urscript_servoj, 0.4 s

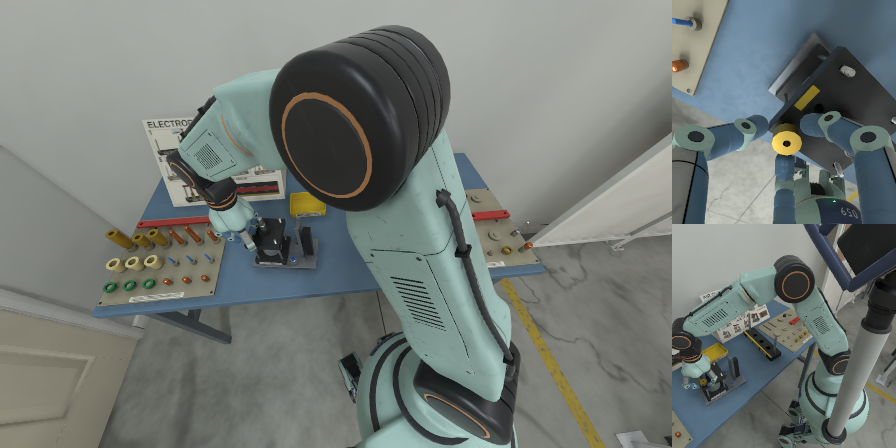R joints -32 24 95 -5 55 142, 428 270 1010, 0 0 -100, -29 -96 0, 33, tips 0 -24 146, 22 12 147, -22 13 147. Torso joints 280. Base. Head -24 54. Camera 39 180 1520, 53 -24 -81, -41 -91 0
servoj([-0.5596, 0.4165, 1.6556, -0.0835, 0.9580, 2.4697])
rq_move(195)
set_thumb([0.000, -0.024, 0.146])
set_index([0.022, 0.012, 0.147])
set_middle([-0.022, 0.013, 0.147])
set_torso([0.280])
set_base([0.000, 0.000, 0.0000])
set_head([-0.4194, 0.9485])

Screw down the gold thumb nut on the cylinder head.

servoj([-0.5585, 0.4148, 1.6574, -0.0829, 0.9582, 2.1711])
rq_move(192)
set_thumb([0.000, -0.025, 0.146])
set_index([0.023, 0.013, 0.147])
set_base([0.000, 0.000, -0.0002])
